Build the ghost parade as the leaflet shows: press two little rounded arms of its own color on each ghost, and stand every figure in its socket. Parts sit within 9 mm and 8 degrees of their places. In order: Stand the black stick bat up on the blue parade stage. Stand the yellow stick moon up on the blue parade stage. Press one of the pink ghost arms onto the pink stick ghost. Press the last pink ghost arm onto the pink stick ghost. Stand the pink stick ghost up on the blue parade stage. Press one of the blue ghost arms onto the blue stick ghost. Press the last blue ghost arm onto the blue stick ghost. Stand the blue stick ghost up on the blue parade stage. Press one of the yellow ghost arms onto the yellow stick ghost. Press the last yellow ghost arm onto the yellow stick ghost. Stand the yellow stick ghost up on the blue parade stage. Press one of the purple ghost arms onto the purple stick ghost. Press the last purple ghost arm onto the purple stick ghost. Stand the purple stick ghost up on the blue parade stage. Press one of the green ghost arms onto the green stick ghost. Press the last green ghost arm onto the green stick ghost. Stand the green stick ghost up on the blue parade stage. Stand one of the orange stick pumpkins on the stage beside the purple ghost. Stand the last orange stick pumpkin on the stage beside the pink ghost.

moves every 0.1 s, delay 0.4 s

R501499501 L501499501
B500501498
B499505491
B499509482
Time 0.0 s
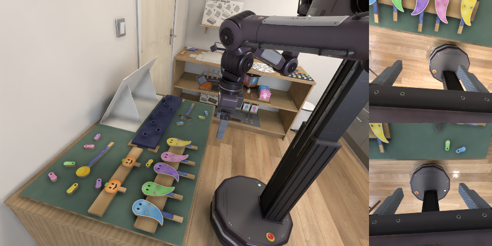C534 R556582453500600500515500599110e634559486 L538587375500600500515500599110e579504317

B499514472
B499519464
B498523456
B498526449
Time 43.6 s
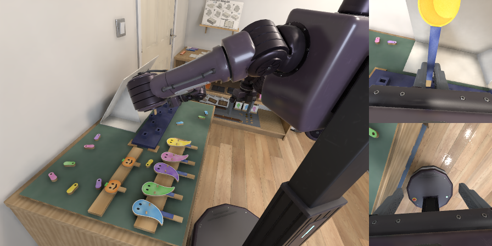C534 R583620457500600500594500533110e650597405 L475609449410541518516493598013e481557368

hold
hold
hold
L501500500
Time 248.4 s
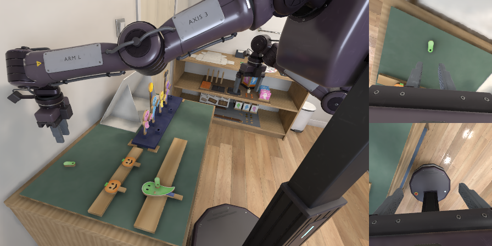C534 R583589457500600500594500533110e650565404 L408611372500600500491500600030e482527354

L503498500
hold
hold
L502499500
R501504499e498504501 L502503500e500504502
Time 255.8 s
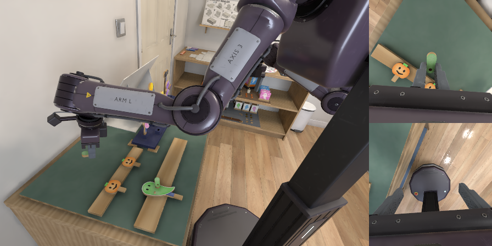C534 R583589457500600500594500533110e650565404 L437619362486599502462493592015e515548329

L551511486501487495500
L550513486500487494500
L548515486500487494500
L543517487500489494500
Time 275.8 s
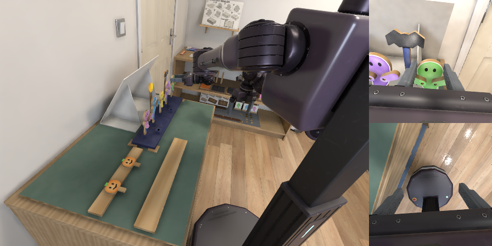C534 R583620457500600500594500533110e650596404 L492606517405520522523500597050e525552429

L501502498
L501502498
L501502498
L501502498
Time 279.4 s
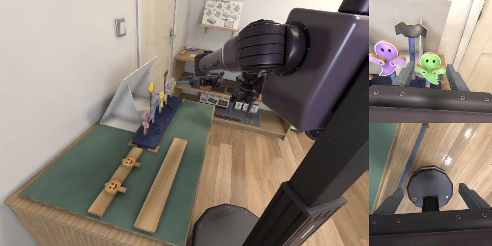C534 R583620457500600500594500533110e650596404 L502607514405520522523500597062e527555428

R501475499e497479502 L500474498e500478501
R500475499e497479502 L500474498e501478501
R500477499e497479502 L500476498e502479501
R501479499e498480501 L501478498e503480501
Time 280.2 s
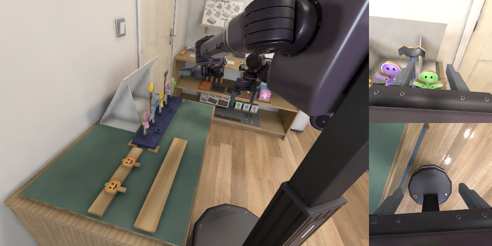C534 R583605458500600500594500533110e649584405 L502591514405520522523500597062e526542428

R501479499e498480501 L500479498e503480501
R500480499e498480501 L501480498e504480501
R500485499e499480500 L501484498e507481502
R500492498e500486499 L501492498e508487502
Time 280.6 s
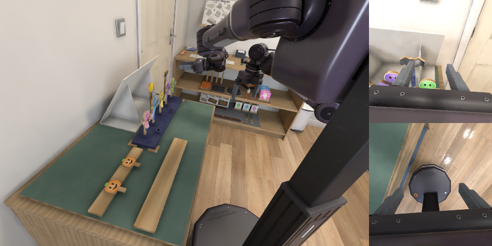C534 R583596458500600500594500533110e650575405 L502583514405520522523500597062e526533428

hold
hold
R501499500 L500498499
hold
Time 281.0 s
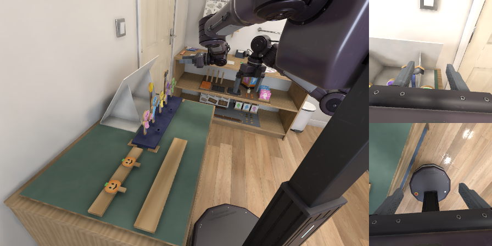C534 R583589457500600500594500533110e650566405 L502575514405520522523500597062e527524428

hold
hold
Le509497505
Le514495507
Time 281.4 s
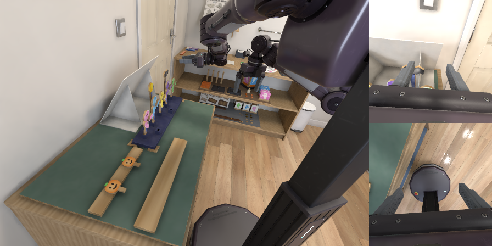C534 R583589458500600500594500533110e650565404 L502576514405520522523500597062e527523428

Le515495507
L501499496
L501500490500500499500
L501503481499500497500
L500506470499499495500
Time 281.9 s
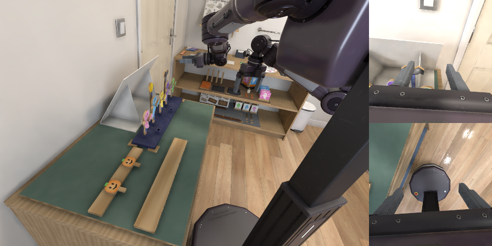C534 R583589457500600500594500533110e650565404 L502576514405520522523500597062e530522429

L501508460499499494500
L501510453498500493500
L501510450498500491500
L500511448498499490500
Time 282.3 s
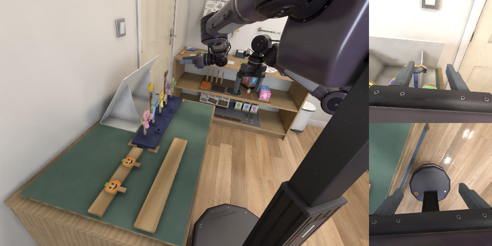C534 R584589458500600500594500533110e650565404 L503576511405522523523500597062e526524428

L499511449498499490500e486528451
L499512450498500490500e491524451
L499513451498500489500
L498513451497499488500
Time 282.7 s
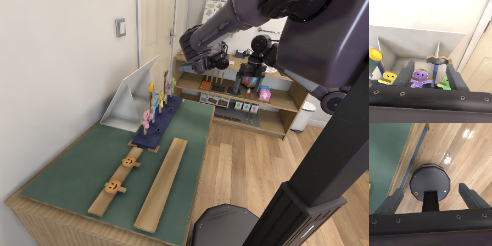C534 R583589457500600500594500533110e650565404 L502581492409534522523500597062e511536412

L498514451497499487500
L499515451497499487500
L498515452497500486500e503506448
L497515452497500486500e505503447
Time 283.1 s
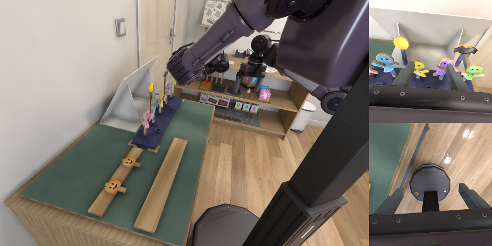C534 R583589457500600500594500533110e650565404 L500586470416549521524499597062e505547389

L495516451497500485500e507498446
L494518451497500485500e511495447
L494518451496500484500e517495450
L493517453496499484500e526497455
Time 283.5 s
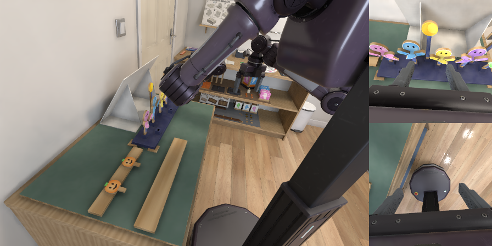C534 R583589457500600500594500533110e650565404 L498593449428567518523500597062e503551365

L493517454497499483500e533501463
L492516455497500483500e538507474
L490516455496500483500e532507485
L488518456496499483500e506494487
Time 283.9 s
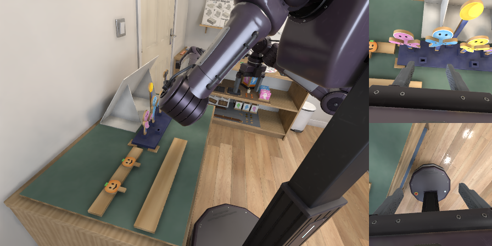C534 R583589457500600500594500533110e650565404 L494601428446583513524500597062e506549340

L487519458496499483500e478477483
L487519461496500483500e465468484
L486518464496500483500e464467489
L486517467496500483500e467470497
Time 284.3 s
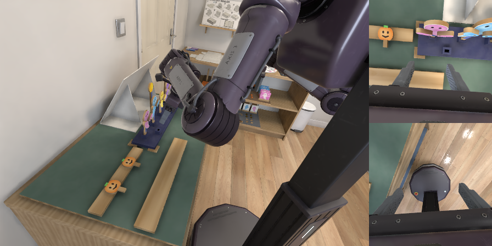C534 R583589457500600500594500533110e650565404 L489608408469595508524499597062e520550327

L484516471497500482500e468474505
L482517474497500482500e466478514
L481517478497500483500e465481522
L480517483497500485500e468486530
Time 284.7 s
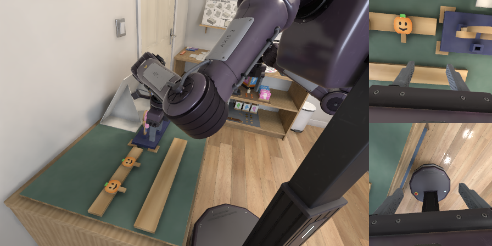C534 R583589457500600500594500533110e650565404 L482617391495600501523500597062e508537320

L480516486497500487500e473494537
L481512490498500490500e481502538
L483509495498500493500e488509537
L487509499499500494500e492512541
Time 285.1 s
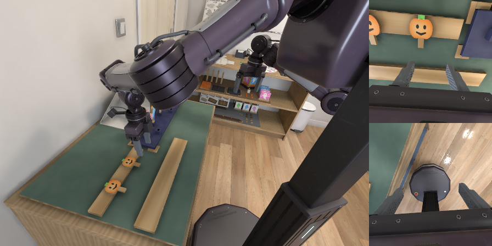C534 R583589457500600500594500533110e650565404 L474625380521598495523500597062e493527326

L490509500499500494500e492510548
L492508501499500494500e493506551
L491504502e494503546
L493499501499500500500e497500528
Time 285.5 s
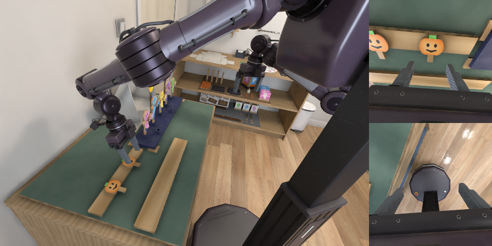C534 R583589457500600500594500533110e650565404 L464631376537592491523500597062e485527342

hold
hold
hold
hold
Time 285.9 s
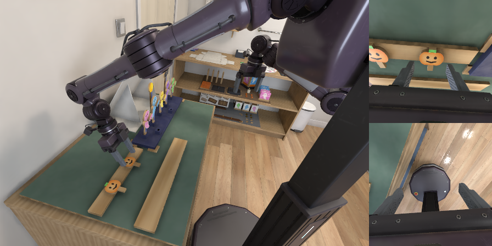C534 R583589457501600500594500533110e650565404 L460635377545589490523499597062e483530362

hold
L503498501
L504498501
hold
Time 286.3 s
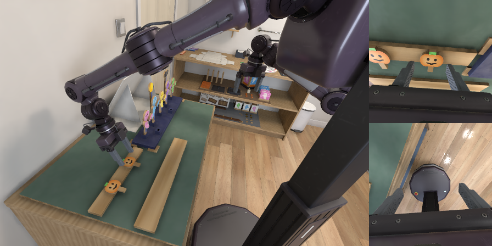C534 R583589457500600500594500533110e650565404 L459635377544589490523500597062e483530364

L503498500
hold
hold
hold
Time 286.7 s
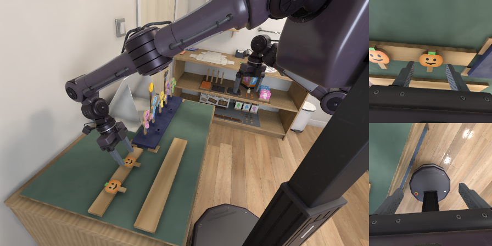C534 R583589458500600500594500533110e650565404 L459635378544589489523500597062e483530363

L504500499
L505502499
L505503498
L505503498
L505502498
